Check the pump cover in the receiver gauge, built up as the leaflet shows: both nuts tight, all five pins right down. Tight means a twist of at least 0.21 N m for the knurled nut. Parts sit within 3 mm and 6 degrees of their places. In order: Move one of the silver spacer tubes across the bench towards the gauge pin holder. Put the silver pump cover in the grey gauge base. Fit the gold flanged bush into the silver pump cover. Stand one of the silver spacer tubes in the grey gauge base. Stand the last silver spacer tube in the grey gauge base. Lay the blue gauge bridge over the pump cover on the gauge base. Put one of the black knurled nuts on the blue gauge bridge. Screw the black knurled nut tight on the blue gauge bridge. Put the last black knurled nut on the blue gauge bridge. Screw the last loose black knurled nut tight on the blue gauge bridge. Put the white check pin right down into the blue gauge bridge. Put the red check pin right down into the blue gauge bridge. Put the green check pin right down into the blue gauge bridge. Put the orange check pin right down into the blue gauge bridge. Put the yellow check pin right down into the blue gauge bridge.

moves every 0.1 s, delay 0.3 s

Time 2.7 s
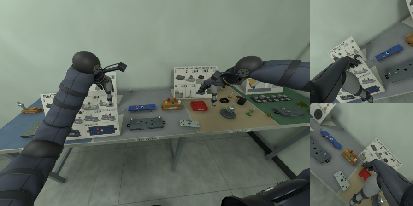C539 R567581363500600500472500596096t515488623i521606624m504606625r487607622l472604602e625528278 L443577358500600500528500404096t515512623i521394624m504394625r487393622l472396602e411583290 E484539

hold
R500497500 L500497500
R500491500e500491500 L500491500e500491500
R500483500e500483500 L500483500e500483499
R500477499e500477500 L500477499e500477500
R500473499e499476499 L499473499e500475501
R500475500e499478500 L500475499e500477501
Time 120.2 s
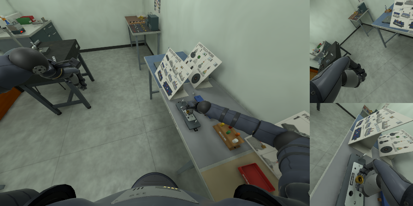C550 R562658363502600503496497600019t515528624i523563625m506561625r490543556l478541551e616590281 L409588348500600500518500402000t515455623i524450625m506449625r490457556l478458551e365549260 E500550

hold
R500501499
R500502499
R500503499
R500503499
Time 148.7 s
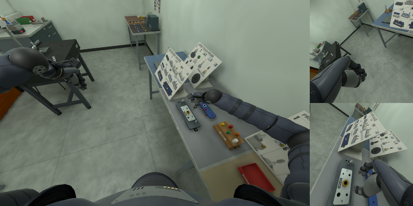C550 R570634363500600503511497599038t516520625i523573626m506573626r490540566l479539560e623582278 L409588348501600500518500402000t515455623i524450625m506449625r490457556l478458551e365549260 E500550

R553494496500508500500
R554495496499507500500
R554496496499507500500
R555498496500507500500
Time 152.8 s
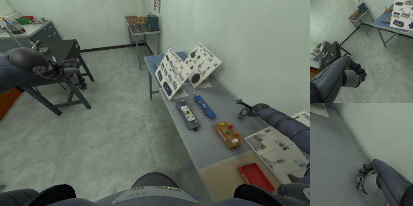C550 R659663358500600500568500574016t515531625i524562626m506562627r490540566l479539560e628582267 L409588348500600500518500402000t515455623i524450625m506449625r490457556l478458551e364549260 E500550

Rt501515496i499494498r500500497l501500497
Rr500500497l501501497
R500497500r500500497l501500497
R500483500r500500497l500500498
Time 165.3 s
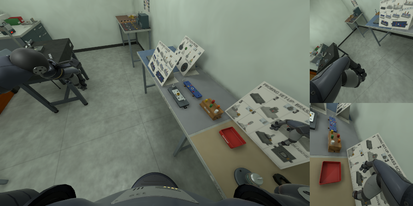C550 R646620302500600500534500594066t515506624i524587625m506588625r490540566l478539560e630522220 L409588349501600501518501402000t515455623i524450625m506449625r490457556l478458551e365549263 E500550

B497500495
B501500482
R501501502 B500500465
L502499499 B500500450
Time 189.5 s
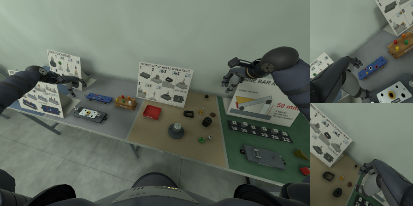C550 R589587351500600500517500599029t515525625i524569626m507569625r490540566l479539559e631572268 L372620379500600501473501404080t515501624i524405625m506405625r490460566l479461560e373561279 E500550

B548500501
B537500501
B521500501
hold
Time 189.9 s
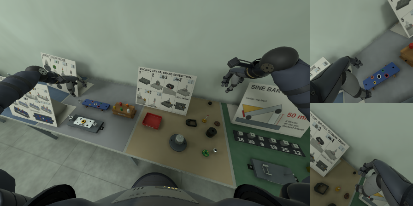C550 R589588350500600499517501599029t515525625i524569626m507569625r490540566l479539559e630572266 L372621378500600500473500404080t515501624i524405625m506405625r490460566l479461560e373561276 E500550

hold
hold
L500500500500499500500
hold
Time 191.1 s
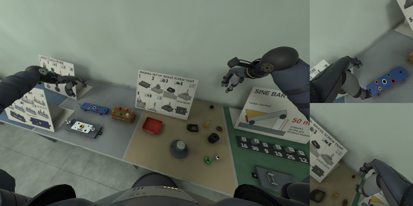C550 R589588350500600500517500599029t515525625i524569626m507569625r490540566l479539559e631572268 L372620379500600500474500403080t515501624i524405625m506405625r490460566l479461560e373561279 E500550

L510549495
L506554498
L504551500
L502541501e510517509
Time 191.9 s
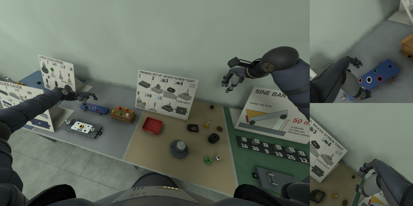C550 R589587350500600500517500599029t515525625i524569626m507569625r490540566l479539559e631572268 L379652376500600500474500403080t515501624i524405625m506405625r490460566l479461560e376573279 E500550

hold
hold
L499511500
L499522500
L500524500
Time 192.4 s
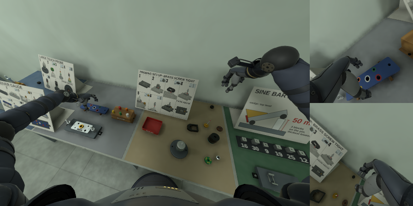C550 R589587350500600500517500599029t515525625i524569626m507569625r490540566l479539559e631572268 L379655376500600500474500403080t515501624i524405625m506405625r490460566l479461560e377575281 E500550

L499519500
L500511500
hold
hold
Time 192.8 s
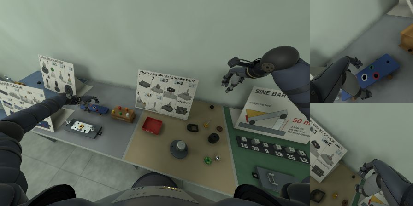C550 R589587350500600500517500599029t515525625i524569626m507569625r490540566l479539559e631572268 L379662376500600500474500403080t515501624i524405625m506405625r490460566l479461560e381581283 E500550

Lt500496500i500504500m500504500
Li500505500m500505500
Lt500496500i500505500
Lt500496500i500505500m500505500
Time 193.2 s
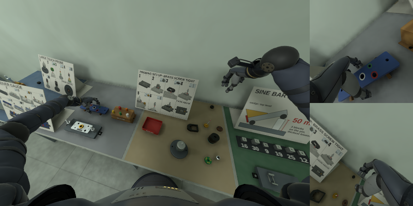C550 R589587350500600500517500599029t515525625i524569626m507569625r490540566l479539559e631572268 L378664376500600500474500403080t515501624i524405625m506405625r490460566l479461560e381581283 E500550

Lt500496500i500505500m500505500
Lt500496500i500505500m500505500
Lt500496500i500505500m500505500
Lt500496500i500505500m500505500
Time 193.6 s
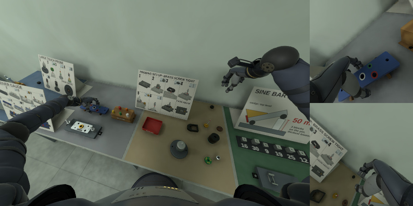C550 R589587350500600500517500599029t515525625i524569626m507569625r490540566l479539559e631572268 L378664376500600500474500403070t515496624i524411625m506410625r490460566l479461560e381581283 E500550

Lt500496500i500505500m500505500
Lt500496500i500501500m500505500
Lt500496500i500499500m500500499
Lt501494500i499503500m500503499
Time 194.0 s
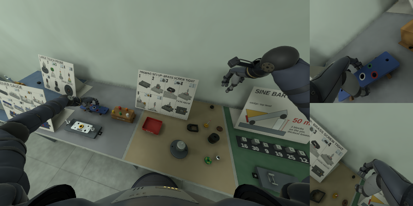C550 R589587350500600500517500599029t515525625i524569626m507569625r490540566l479539559e631572268 L378664376500600500474500403059t515491624i524417625m506417626r490460566l479461560e381581283 E500550

L499500499t501481498i499510499m500510498r500500498l500500498
Lt502470494i499517498m500517496r500500497l501500497
Lt502467492i499518497m500518495r500500497
Lt502465491i498519497m499519495r500500497l501499497
Li498519497m499519495r500500497
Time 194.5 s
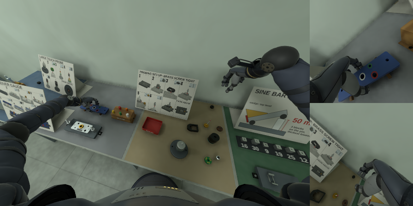C550 R589587350500600500517500599029t515525625i524569626m507569625r490540566l479539559e631572268 L378664376500600500474500403053t515487624i524419625m506419625r490460564l479461558e381581283 E500550

Lr500500497l500500498
Lr500500497l500500498
L500497500
L499484500r500499497l500499498
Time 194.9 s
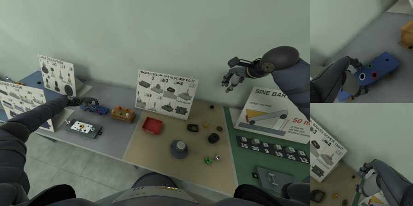C550 R589587350500600500517500599029t515525625i524569626m507569625r490540566l479539559e631572268 L378664376500600500474500403052t515486624i524420625m506420625r490460561l479460555e381581283 E500550

L499467500
L499452499
L500445495r499499499l500499499e481467486
L500447482
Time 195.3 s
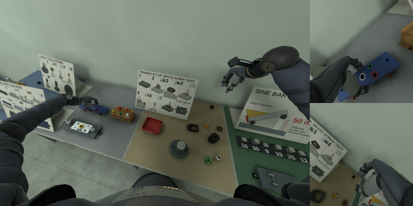C550 R589587350500600500517500599029t515525625i524569626m507569625r490540566l479539559e631572268 L378661375500600500474500403052t515487624i523420625m506420625r490460558l479460553e381580282 E500550

L499456467
L497474455r500499499l500499499
L496487449500501499500
L496497446
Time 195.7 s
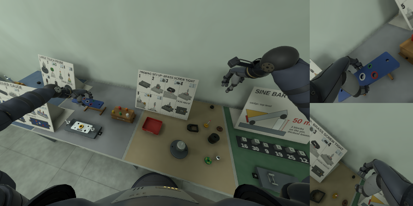C550 R589587350500600500517500599029t515525625i524569626m507569625r490540566l479539559e630572268 L378640370499600500474500403052t515487624i523420625m506420625r490459557l479459552e372567274 E500550

L497501448
L498510458
L499517471
L500520485
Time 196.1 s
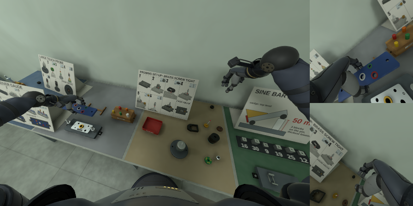C550 R589587350500600500517500599029t515525625i524569626m507569625r490540566l479539559e631572268 L376635349500600501474501404052t515487624i523420625m506420625r490458556l478458551e364560254 E500550

L500518495
L500511499
hold
hold
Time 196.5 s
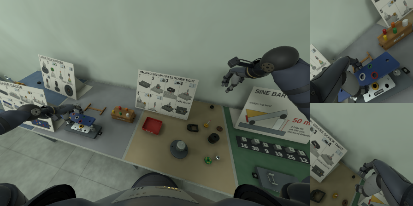C550 R589587350500600500517500599029t515525625i524569626m507569625r490540566l479539559e631572268 L376642338500600501474501404052t515487624i523420625m506420625r490458556l478458551e362557245 E500550

hold
L500498500
hold
hold
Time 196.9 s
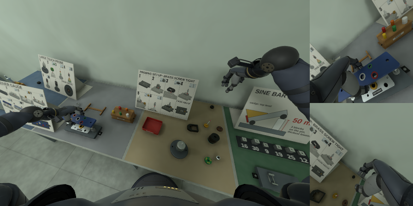C550 R589587350500600500517500599029t515525625i524569626m507569625r490540566l479539559e631572268 L376645338500600500473500404052t515487624i523420625m506420625r490458556l478458551e362558246 E500550

hold
L499499490
L498500482499500500500
L498503484
L499505492
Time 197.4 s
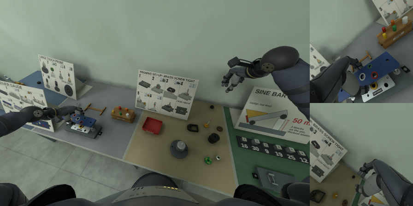C550 R589587350500600500517500599029t515525625i524569626m507569625r490540566l479539559e631572268 L376645338500600500473500404052t515487624i523420625m506420625r490458556l478458551e362558246 E500550

L500504498
L500501500
hold
hold
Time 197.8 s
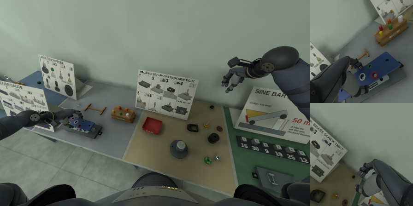C550 R589587350500600500517500599029t515525625i524569626m507569625r490540566l479539559e631572268 L375646333500600499473499404052t515487624i523420625m506420625r490458556l478458551e362557243 E500550

hold
hold
L501500500
L501502500
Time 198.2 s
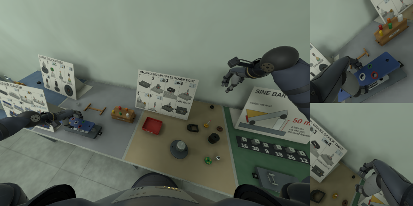C550 R589587350500600500517500599029t515525625i524569626m507569625r490540566l479539559e631572268 L375647333500600499473499404052t515487624i523420625m506420625r490458556l478458551e362557243 E500550

L501504500
L500504500
L500503499
hold
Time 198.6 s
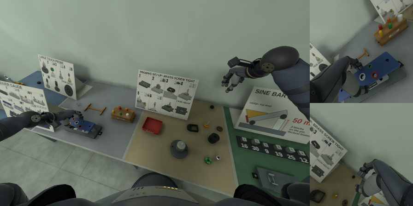C550 R589587350500600500517500599029t515525625i524569626m507569625r490540566l479539559e631572268 L375648333500600499473499404052t515487624i523420625m506420625r490458556l478458551e362557243 E500550

L500499500
hold
hold
L501499500
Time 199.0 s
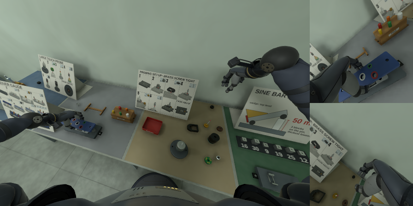C550 R589587350500600500517500599029t515525625i524569626m507569625r490540566l479539559e631572268 L375649333500600499473499404052t515487624i523420625m506420625r490458556l478458551e362558244 E500550

L501501500
L501503499
L501504499
L501504500
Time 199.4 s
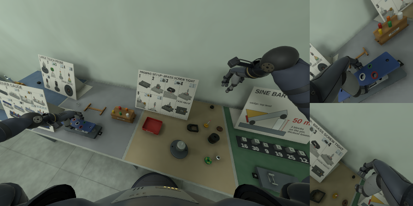C550 R589587350500600500517500599029t515525625i524569626m507569625r490540566l479539559e631572268 L375650333500600499473499404052t515487624i523420625m506420625r490458556l478458551e362558244 E500550

L501504500
L500503500
L500503500
L500503500
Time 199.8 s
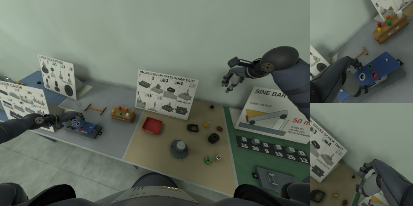C550 R589587350500600500517500599029t515525625i524569626m507569625r490540566l479539559e631572268 L375652333500600499473499404052t515487624i523420625m506420625r490458556l478458551e362559245 E500550

L500504499t502465491i499518497m500518496r500499500
L500498499
hold
hold
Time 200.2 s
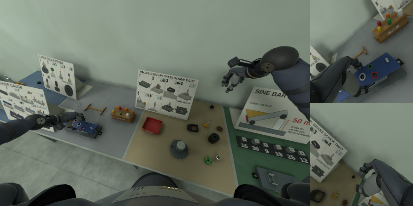C550 R589587350500600500517500599029t515525625i524569626m507569625r490540566l479539559e630572268 L375653333500600500474500404052t515487624i523420625m506420625r490458556l478458551e362560246 E500550

hold
L501497500
hold
L500498500
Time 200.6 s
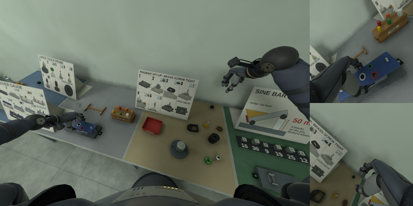C550 R589587350500600500517500599029t515525625i524569626m507569625r490540566l479539559e631572268 L375654333500600499473499404052t515487624i524420625m506420626r490457556l478458551e362559245 E500550

L499498500
hold
L500498498
hold
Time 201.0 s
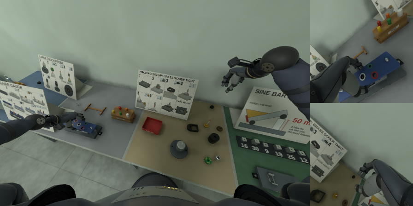C550 R589587350500600500517500599029t515525625i524569626m507569625r490540566l479539559e631572268 L375653333500600499474499404052t515487624i524420625m506420626r490457556l478458551e362559246 E500550

L502499498
L503499499
L503498501
L502498502
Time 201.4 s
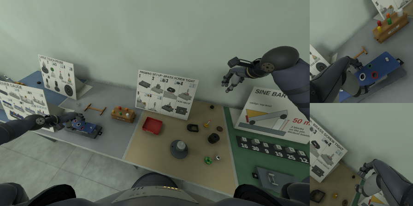C550 R589587350500600500517500599029t515525625i524569626m507569625r490540566l479539559e631572268 L375653333500600499474500404052t515487624i524420625m506420626r490457556l478458551e362559245 E500550

L501498502
L499499501
L498499500
L499498499
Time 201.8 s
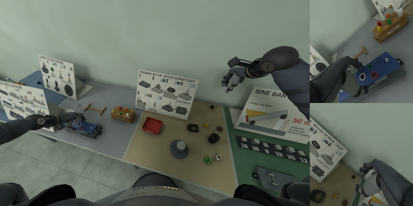C550 R589587350500600500517500599029t515525625i524569626m507569625r490540566l479539559e631572268 L375653333500600499474499404052t515487624i524420625m506420626r490457556l478458551e362559246 E500550

L500498498
L501498498
L501499499
L501499501
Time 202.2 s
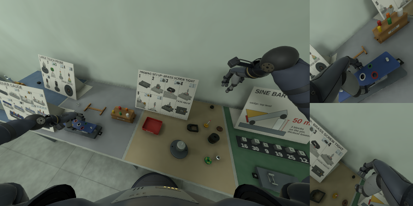C550 R589587350500600500517500599029t515525625i524569626m507569625r490540566l479539559e631572268 L375654333500600499474499404052t515487624i524420625m506420626r490457556l478458551e362560246 E500550

hold
hold
hold
hold
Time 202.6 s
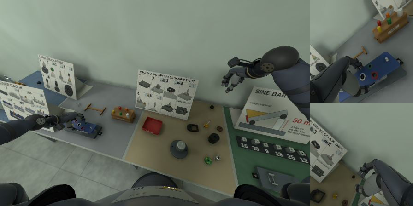C550 R589587350500600500517500599029t515525625i524569626m507569625r490540566l479539559e631572268 L375654333500600499474499404052t515487624i524420625m506420626r490457556l478458551e362560246 E500550

L500500500
L501502499
L501502499
L501501499
L500500500
hold
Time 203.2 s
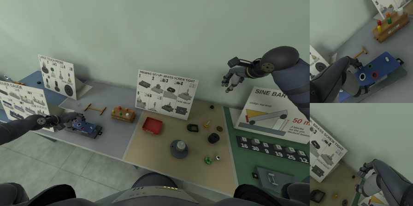C550 R589587350500600500517500599029t515525625i524569626m507569625r490540566l479539559e631572268 L375655333500600499474499404052t515487624i524420625m506420626r490457556l478458551e362560246 E500550

hold
hold
L500501500t501476496i499512499m499512498
Lt500494500i500503500m500503500
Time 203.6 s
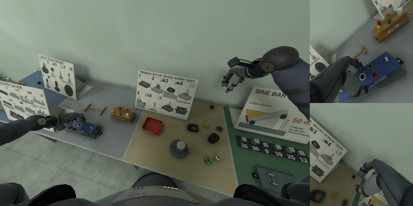C550 R589587350500600500517500599029t515525625i524569626m507569625r490540566l479539559e631572268 L375655333500600499473500404052t515487624i524420625m506420626r490457556l478458551e362560246 E500550

Lt500501500i500499500m500499500
Lt500502500i500498500m500498500
L500501499t500502500i500496500m500496500
Lt500505500i500495500m500495500r500500501l500500501
Lt500510500i500490500m500490500r500503503l500502503
Lt500507500i500493500m500493500r500502506l501503504
Lr500500504l500501503
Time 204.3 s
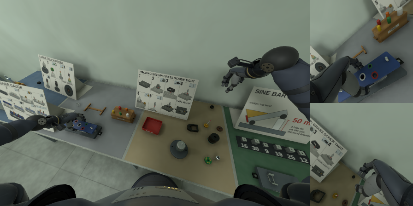C550 R589587350500600500517500599029t515525625i524569626m507569625r490540566l479539559e631572268 L375655333500600499473499404058t515490625i524418626m506418626r490457556l478458551e362560246 E500550

Lt500499500r500500503l500500502
R503500503500502500500t500499500 L500495500r500500502l500500502
R513501514500506500500 L501480501
R523504525500512500500t500498500i500501500m500502500 L502465501r500500502l500500502
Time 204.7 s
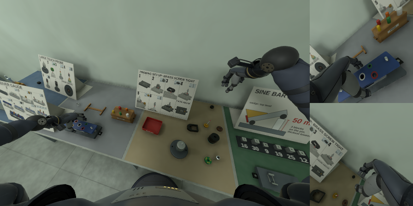C550 R589587350500600500517500599029t515525625i524569626m507569625r490540566l479539559e631572268 L375655333500600499473499404074t515498625i524409626m506409626r490459561l478460555e362560246 E500550

R530509533500517500500 L501454501500498500500r500500502
R531515536500520500500t500498500i500502500m500502500 L502449502500496500500r500500502l500500502
R530523534500521499500 L503448502500494500500r500501502l501501502
R528531530501521499500t500498500i500502500m500502500 L505449502500493500500
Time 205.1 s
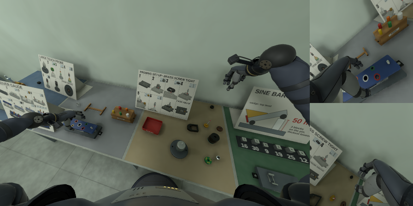C550 R594588356500600500526500597030t515524625i524569626m507569625r490540566l479539559e629573271 L375647333500600499473500404073t515497625i524409626m506409626r490459563l478460557e362557243 E500550

R524538525501520499500 L508449503500493499500
R520543521501520499500t500498500i500502500m500502500 L511449504500493499500
R517548519501519499500 L514451505500492500500
R514551516501518499500t500498500i499502500m500502500 L518453507500491500500
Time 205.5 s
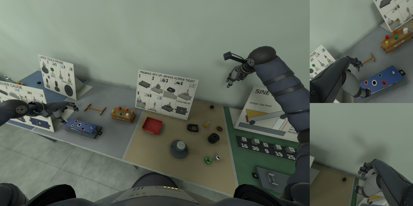C550 R607597370499600499553501585034t515522625i524571626m507571625r490540566l479539559e623578280 L377625334500600500481500402073t515497625i524409626m506409626r490460566l479461559e361552235 E500550

R509554511500516499500e484516509 L523456511499491500500
R506555507500515500500t500498500i500502500 L529461514499490500500
R505554504501515500500 L535468516500490500500
R504553503501514499500m500501500 L540475517500490500500
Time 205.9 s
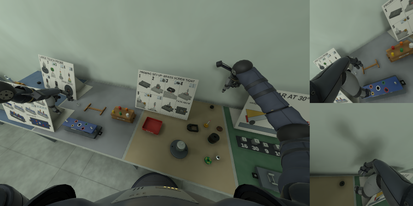C550 R614617379500600500574500567038t515520625i524573626m507574625r490540566l479539559e616585285 L382604336500600500493500400073t515497625i524409626m506409626r490460566l479461559e361551234 E500550

R502549502500512499500t500499500 L540483517500491500500
R500543501500509500500t500499500i500501500 L535491516500492500500e507504539
R499533501501505500500 L527496513500494500500
R499522500 L518498508500496500500
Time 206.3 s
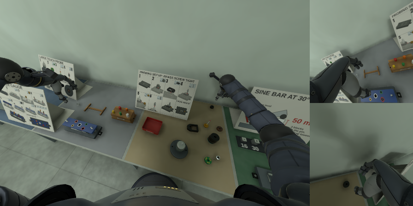C550 R616643381500600500588500547042t515519625i524575626m507575625r490540566l479539559e606594289 L399589343500600500510500401073t515497625i524409626m506409626r490460566l479461559e362555252 E500550

R499511499500500499500 L509500503
hold
L500500499
hold
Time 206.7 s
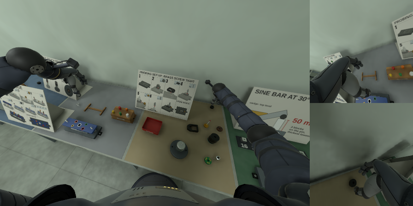C550 R616655381499600500591500542043t515518624i524576626m507575625r490540566l479539559e602597290 L409588348500600500518500402073t515497625i524409626m506409626r490460566l479461559e365556260 E500550

hold
R499509500
R498517500
R498519500
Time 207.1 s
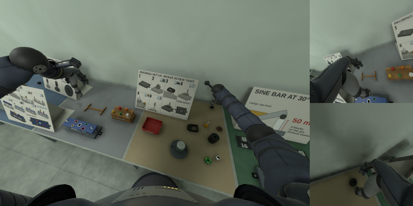C550 R616656381500600500591500542043t515518624i524576626m507575625r490540566l479539559e602597290 L409588348500600500518500402073t515497625i524409626m506409626r490460566l479461559e365556261 E500550

R499516500
R499514500
R499511500
R500506499
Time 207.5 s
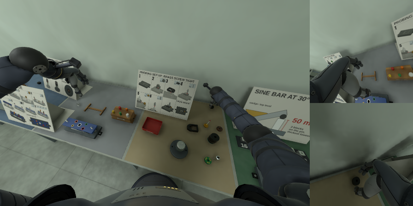C550 R616662381500600500591500542043t515518624i524576626m507575625r490540566l479539559e600599291 L409588348500600500518500402073t515497625i524409626m506409626r490460566l479461559e365556261 E500550

hold
R500500500
Rt500505500i500495500m500496500
R500500500i500494500m500495500
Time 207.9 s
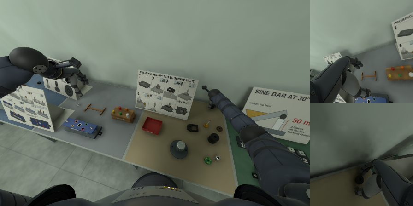C550 R615666381500600500591500542043t515518624i524576626m507575625r490540566l479539559e597600291 L409588348500600500518500402073t515497625i524409626m506409626r490460566l479461559e365556261 E500550

Rt500505500i500494500
Rt500505500i500494500m500495500
Rt500504500i500494500m500495500
Rt500504500i500494500m500495500
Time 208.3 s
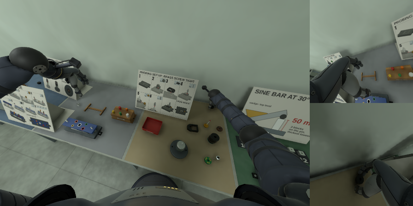C550 R615666381500600500591500542034t515522625i524571626m507572625r490540566l479539559e597600291 L409588348500600500518500402073t515497625i524409626m506409626r490460566l479461559e365556261 E500550

Rt500505500i500494500m500495500
Rt500501500i500499500m500495500
Rt500502499i499497499m500499500
Rt501509498i499494498m499498499r500500499
